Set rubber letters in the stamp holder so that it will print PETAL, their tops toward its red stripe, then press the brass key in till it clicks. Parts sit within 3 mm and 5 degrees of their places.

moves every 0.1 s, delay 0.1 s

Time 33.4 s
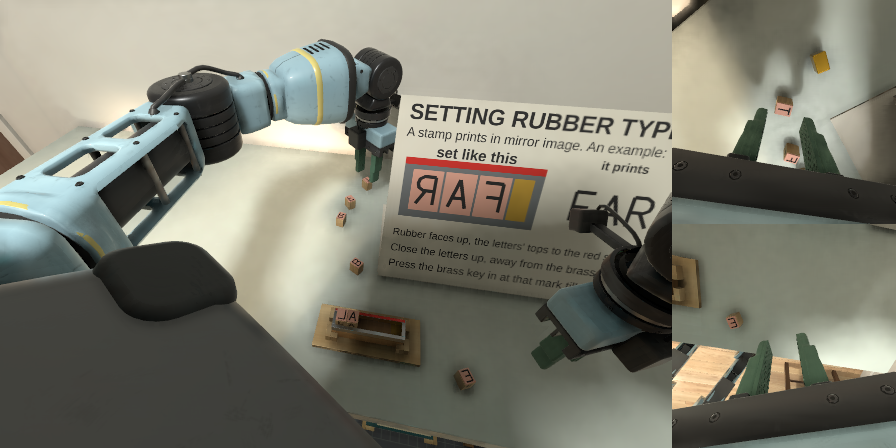C546 R565590285500600500598500522029e609547222 L518604390500600500559500419038e456547345 E542546

hold
L501505500
L502511500500501500500
L502514500
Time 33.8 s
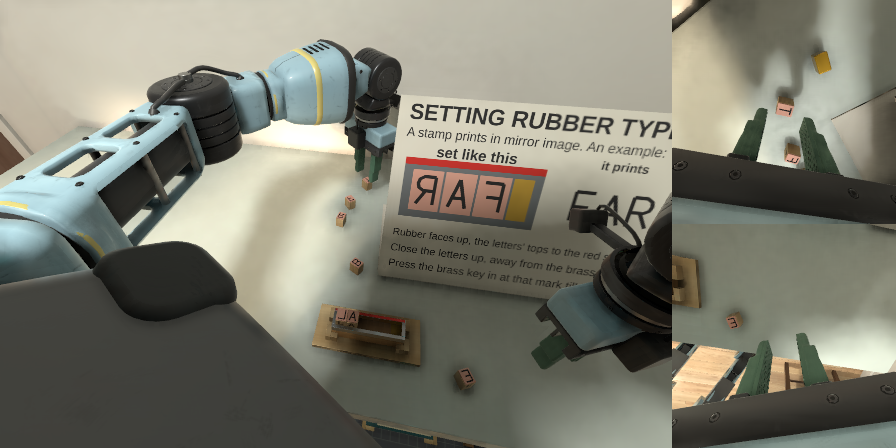C546 R565590285500600500598500522029e609547222 L518605391500600500558500419038e456548345 E542546

L501513500500501500490
L500510500
L500506500
L500503500
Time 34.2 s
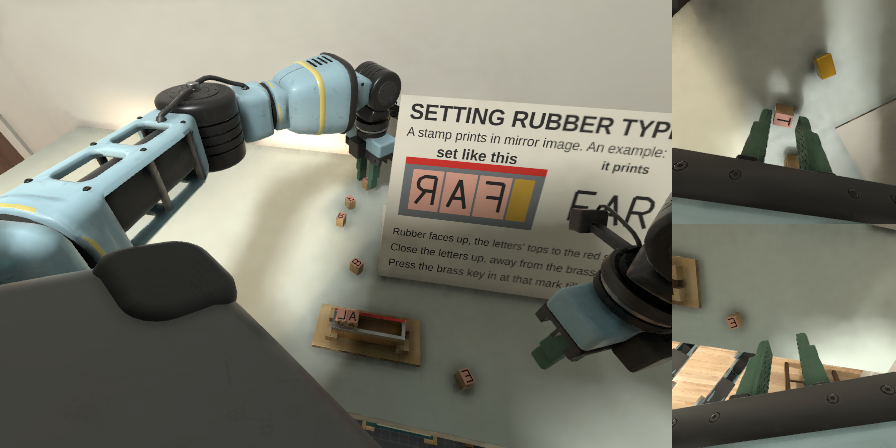C546 R565590285500600500598500522029e609547222 L519610390500600500557500418028e457550344 E542546

hold
L500500500500500500472
hold
hold
